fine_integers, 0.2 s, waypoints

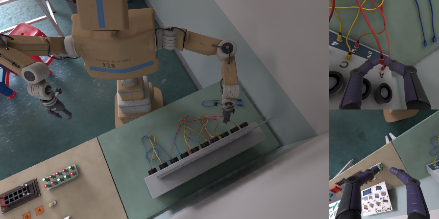R 362 -303 1167, 20 -4 -98, 26 97 1, 25, tips 0 -21 146, 0 21 147. L 402 605 968, 18 24 -95, -80 60 0, 6, tips 0 7 144, 0 -15 145. Base. Camera 731 167 2144, -34 4 -94, 11 99 1
36157,-30337,116708,3806,29164,-174,2488,0,-2066,14578,0,2082,14678,40184,60452,96809,-12703,25597,1970,567,0,680,14376,0,-1547,14539,0,0,0

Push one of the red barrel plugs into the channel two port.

36093,-30408,116704,3802,29142,-118,2446,0,-2026,14613,0,2088,14673,40456,59736,96522,-8414,26706,1388,0,0,-993,13406,0,936,13303,-29,-10,-1
